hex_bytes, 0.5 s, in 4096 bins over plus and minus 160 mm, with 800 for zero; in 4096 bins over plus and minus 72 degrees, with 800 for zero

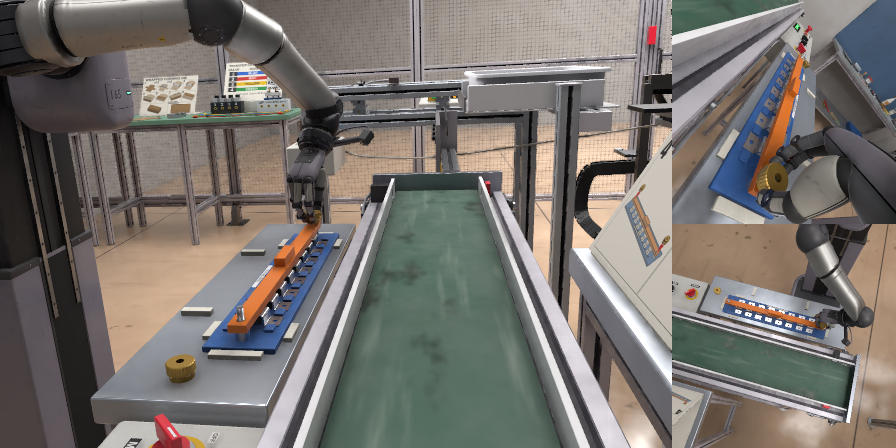R -55 249 987, 0 100 0, -42 0 -91, 22, tips 13 20 104, 21 55 106, 5 55 105, -8 36 47. Base. Camera 1138, -1 26 96, 100 5 0

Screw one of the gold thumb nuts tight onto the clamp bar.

7FC7F9805802808E68E82800800800800800800800800800800800800800800800
